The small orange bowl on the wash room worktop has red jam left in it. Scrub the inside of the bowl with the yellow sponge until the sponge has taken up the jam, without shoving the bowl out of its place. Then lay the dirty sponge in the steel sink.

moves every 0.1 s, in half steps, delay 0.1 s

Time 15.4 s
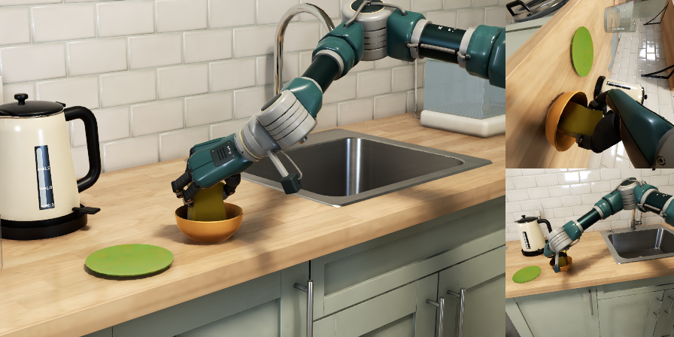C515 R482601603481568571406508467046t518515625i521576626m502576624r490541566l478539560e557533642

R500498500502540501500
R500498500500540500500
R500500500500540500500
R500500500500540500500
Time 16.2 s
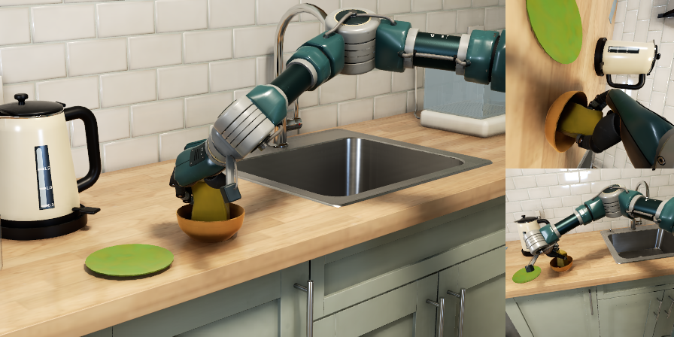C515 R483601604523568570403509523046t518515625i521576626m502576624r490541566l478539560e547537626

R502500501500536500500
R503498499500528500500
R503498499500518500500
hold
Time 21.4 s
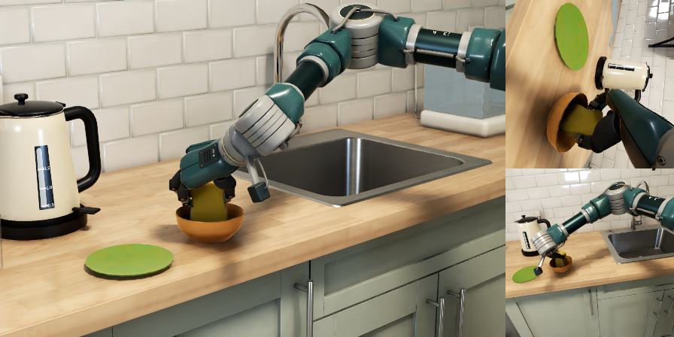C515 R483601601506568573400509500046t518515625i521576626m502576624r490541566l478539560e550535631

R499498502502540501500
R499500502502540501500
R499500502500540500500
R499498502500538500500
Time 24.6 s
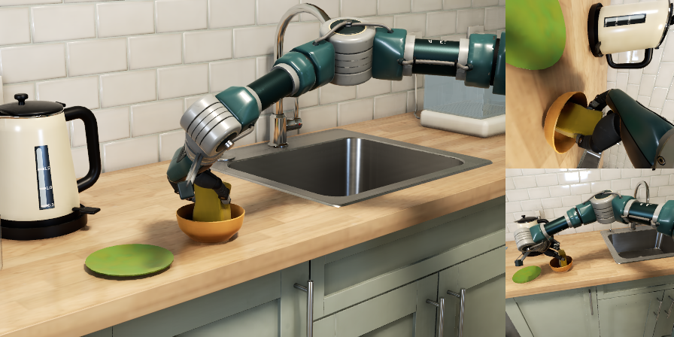C515 R484601604543570556416509554046t518515625i521576626m502576624r490541566l478539560e544540617

R505498503500536500500
R507498505500536500500
R508498503502536501500
R508500503502534501500
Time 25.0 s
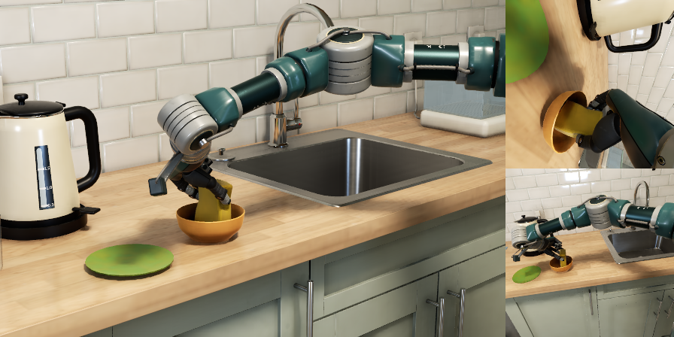C515 R485601604556571543433509573046t518515625i521576626m502576624r490541566l478539560e543543610

R506500502500528500500
R503498499500520500500
R499498497500512500500
R497500493500506500500
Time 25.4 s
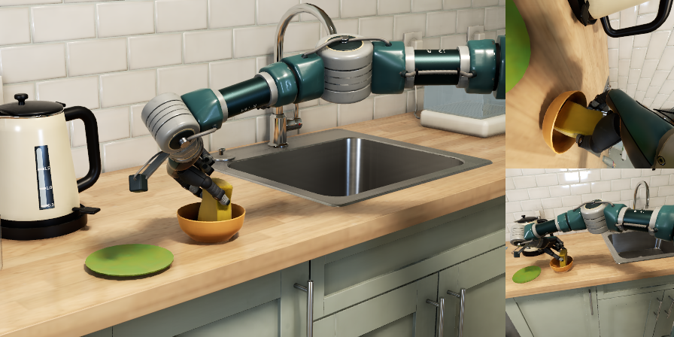C515 R485601604563571532447509584046t518515625i521576626m502576624r490541566l478539560e542546604

R496500492
R496500492
R495500494502498501500
R497500493502494501500
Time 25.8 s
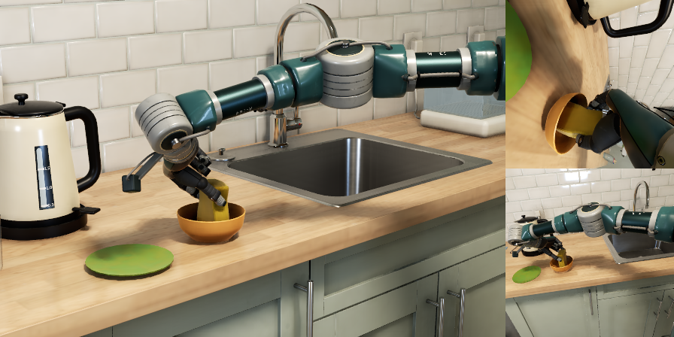C515 R484601603564570531448509585046t518515625i521576626m502576624r490541566l478539560e542547600

R499498494500488500500
R502498497500480500500
R505498496500474500500
R508500496500468500500
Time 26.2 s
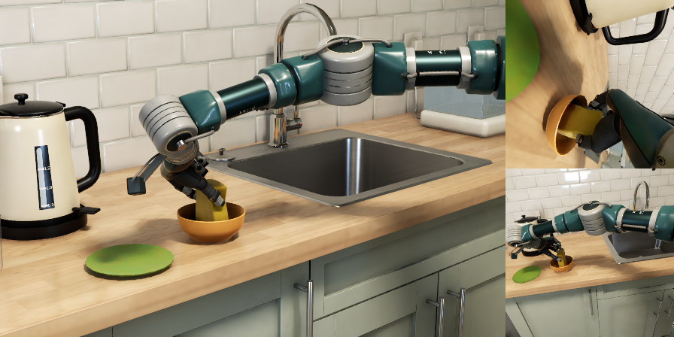C515 R483601603560570538440509579046t518515625i521576626m502576624r490541566l478539560e542546601

R507498497500464500500
R507500497500464500500
R507498497500464500500
R505498496500466500500
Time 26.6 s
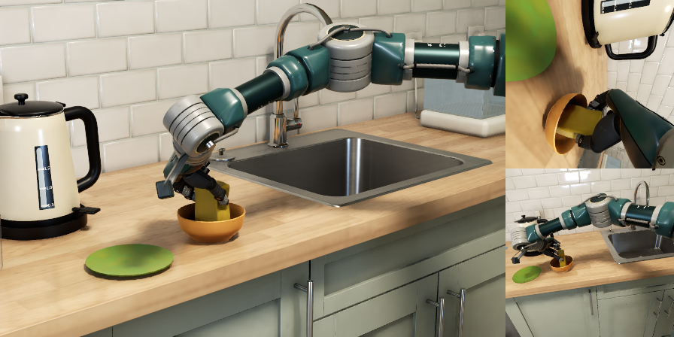C515 R484601603549570552422509562046t518515625i521576626m502576624r490541566l478539560e543542611

R504500498500472500500
R504496498500480500500
R504482498500488500500
R503468499
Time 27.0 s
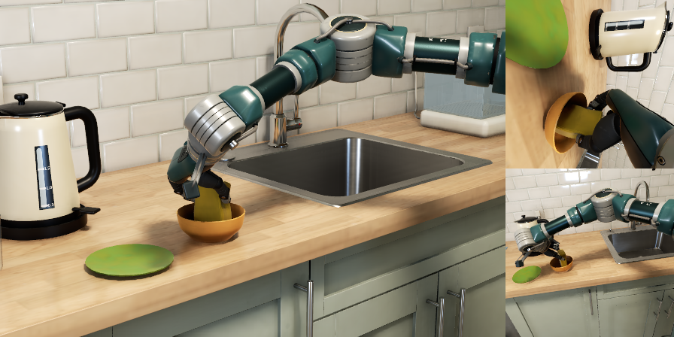C515 R484600603539570560412509547046t518515625i521576626m502576624r490541566l478539560e545539617

R501450498
R502438497
R502434497
R504442498
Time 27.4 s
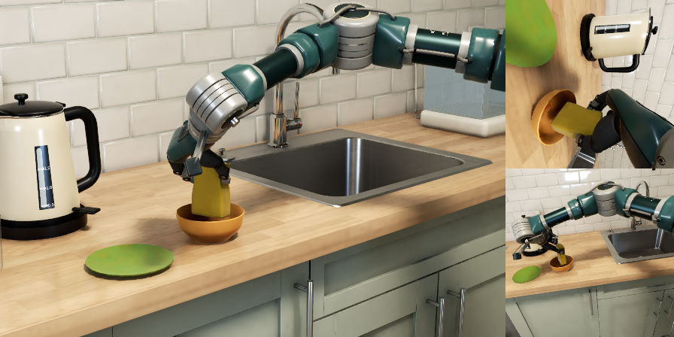C515 R484590603538570560412509546046t518515625i521576626m502576624r490541566l478539560e545534619

R501458498
R501476498
R501488498
hold
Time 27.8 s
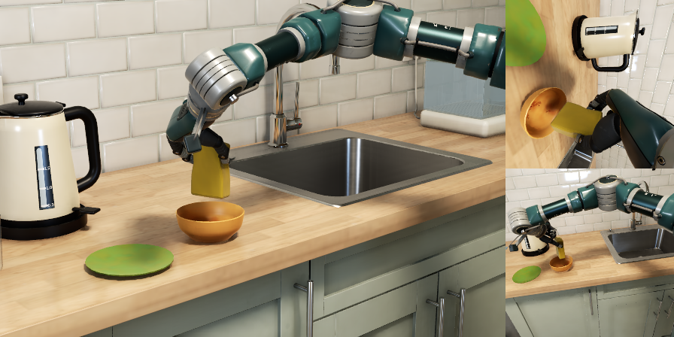C515 R483583603538570560412509546046t518515625i521576626m502576624r490541566l478539560e546529619

hold
hold
hold
hold
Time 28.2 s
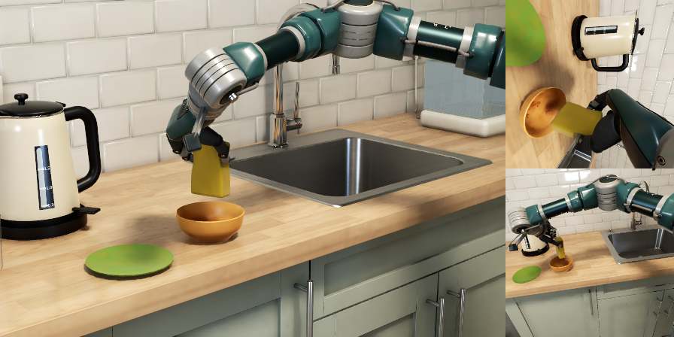C515 R483583603538570560412509546046t518515625i521576626m502576624r490541566l478539560e546529619

hold
hold
hold
hold
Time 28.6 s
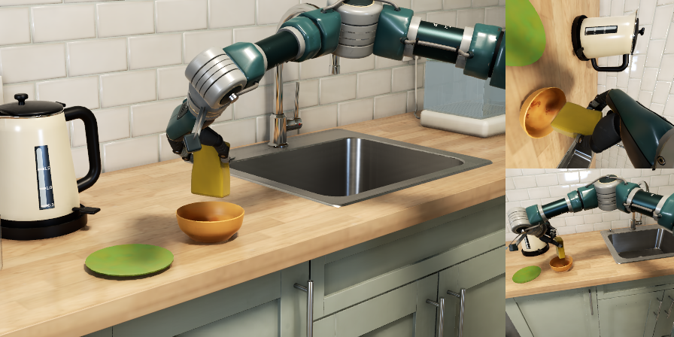C515 R483583603538570560412509546046t518515625i521576626m502576624r490541566l478539560e546529619

hold
hold
hold
hold
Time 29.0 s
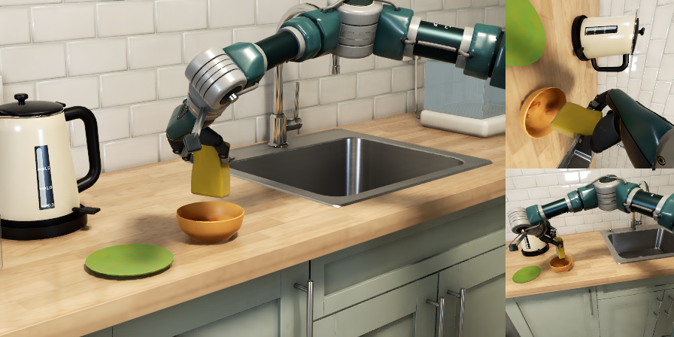C515 R483583603538570560412509546046t518515625i521576626m502576624r490541566l478539560e546529619

hold
hold
hold
R510500514495502504500e508490517
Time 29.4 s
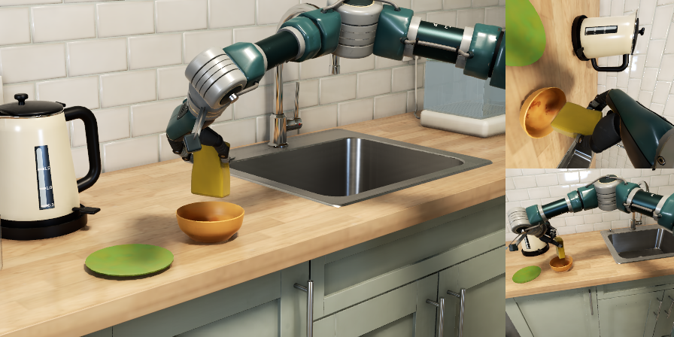C515 R483583603538570560412509546046t518515625i521576626m502576624r490541566l478539560e546529619

R516500533491502506500e518480541
R525500559486504510500e530480569
R531500575482506512500
R537502591477514516500
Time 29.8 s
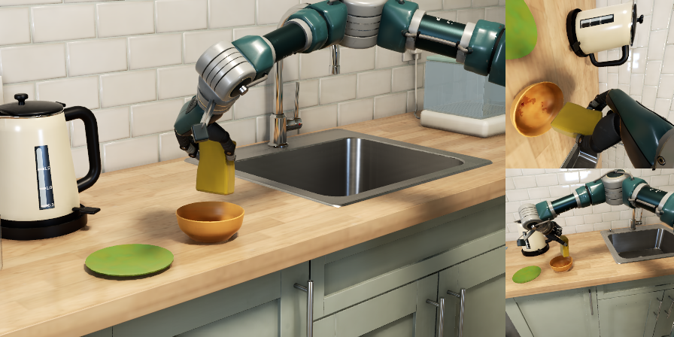C515 R487584611536576554412508547046t518515625i521576626m502576624r490541566l478539560e550525627

R540500600474522516500
R544502605473526518500
R544502605475526519500
R544502603476526520500
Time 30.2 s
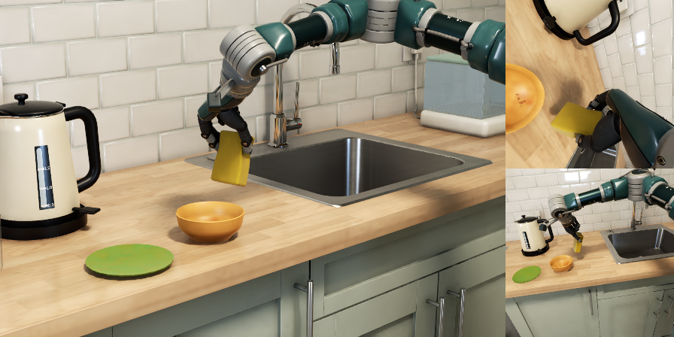C515 R495585632532588534419507558046t518515625i521576626m502576624r490541566l478539560e563526648

R544504603478526521500
R543506604480526522500
R543506607479526524500
R541504606480526525500
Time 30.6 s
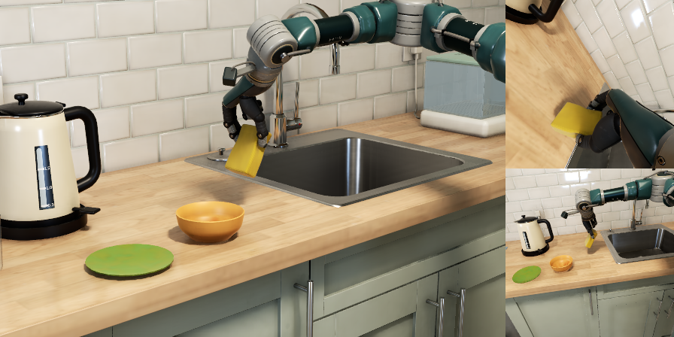C515 R503586653522596515430505571046t518515625i521576626m502576624r490541566l478539560e581530666

R541504606482524526500
R544504605485524526500
R545504604485524526500
R546504602485524529500
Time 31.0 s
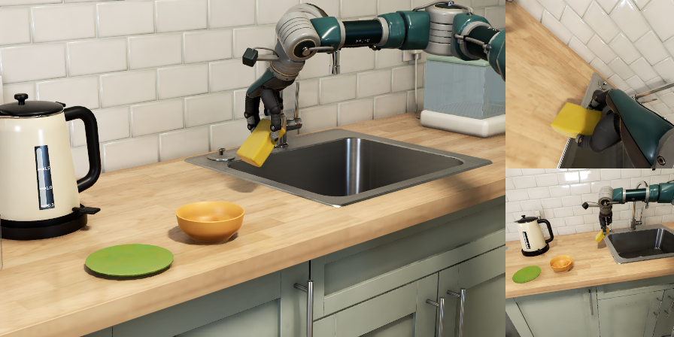C515 R510588674505600499443504582046t518515625i521576626m502576624r490541566l478539560e601537676

R545506604485526529500
R546508602487526530500
R545512601489524531500
R546526599491520530500
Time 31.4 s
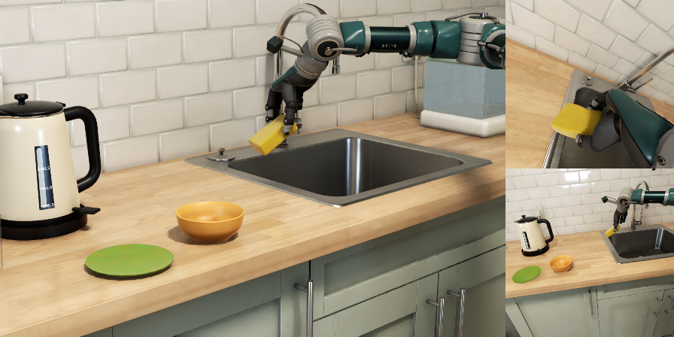C515 R518589695484598490458502591046t518515625i521576626m502576624r490541566l478539560e619543680

R543542593491516530500
R540566580493510524500
R531584565495504518500
R520600545498500511500
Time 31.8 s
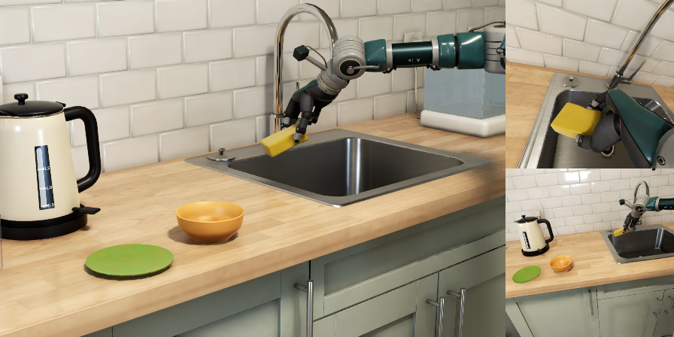C515 R526600714465593487466501594046t518515625i521576626m502576624r490541566l478539560e633547681

R512608525
R506612509
R503614499
R502608497
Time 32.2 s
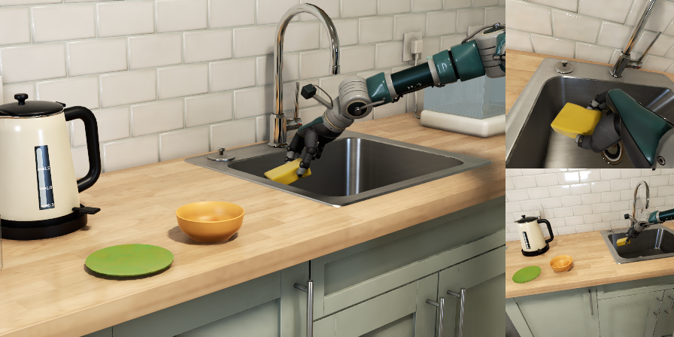C515 R528622719462591485466501594046t518515625i521576626m502576624r490541566l478539560e631547681

R502600497
R502586497
R501576496
R502562497
